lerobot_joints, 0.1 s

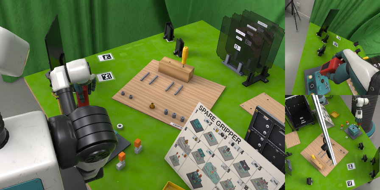R joints 20 0 110 -10 -95 13, 498 -264 275, -1 0 -100, 95 -30 -1, 36, tips 14 22 124, 21 72 126, 4 74 126, -12 62 121, -28 67 109. Torso joints 457. Base. Camera -435 -99 1088, 69 -31 -66, -39 -92 3
{"j1.pos": 20.3, "j2.pos": 0.3, "j3.pos": 110.3, "j4.pos": -10.5, "j5.pos": -95.3, "j6.pos": 13.1, "grip.pos": 37, "thumb_x.pos": 13.9, "thumb_y.pos": 22.1, "thumb_z.pos": 124.1, "index_x.pos": 20.9, "index_y.pos": 72.1, "index_z.pos": 125.6, "middle_x.pos": 4.1, "middle_y.pos": 73.8, "middle_z.pos": 125.9, "ring_x.pos": -11.8, "ring_y.pos": 61.9, "ring_z.pos": 120.8, "little_x.pos": -27.7, "little_y.pos": 66.6, "little_z.pos": 109.1, "t1.pos": 457.4, "forward.pos": 0.0, "left.pos": 0.0, "turn_left.pos": 0.0}

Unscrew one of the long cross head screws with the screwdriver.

{"j1.pos": 20.7, "j2.pos": 0.2, "j3.pos": 110.3, "j4.pos": -10.5, "j5.pos": -95.7, "j6.pos": 13.0, "grip.pos": 22, "thumb_x.pos": 19.0, "thumb_y.pos": 61.2, "thumb_z.pos": 108.7, "index_x.pos": 20.1, "index_y.pos": 47.6, "index_z.pos": 117.7, "middle_x.pos": 4.4, "middle_y.pos": 59.2, "middle_z.pos": 121.3, "ring_x.pos": -11.6, "ring_y.pos": 62.1, "ring_z.pos": 120.9, "little_x.pos": -27.6, "little_y.pos": 67.0, "little_z.pos": 109.1, "t1.pos": 457.4, "forward.pos": -0.1, "left.pos": 0.0, "turn_left.pos": 0.0}
